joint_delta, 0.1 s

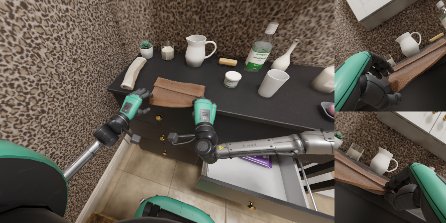R joints 90 21 -123 111 -23 -87 125, 520 41 865, 75 22 -63, 63 5 77, 0, tips 14 42 124, 24 54 127, 3 52 126, -12 45 121, -28 49 110. L joints -22 32 3 126 -22 -7 56, 484 239 861, 76 -21 -62, -63 5 -78, 46, tips 15 -16 124, 21 -77 125, 4 -77 125, -13 -78 121, -28 -80 109. Torso joints 220. Base. Head 18 42. Camera 144 26 1265, 60 23 -77, 31 -95 -5

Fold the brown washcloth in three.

R499500500498500501501500t504530485i496480491m502490495r501499500l500500500 L505414500459458583467501t500500500i500500500m500500500l500500500 B500500500
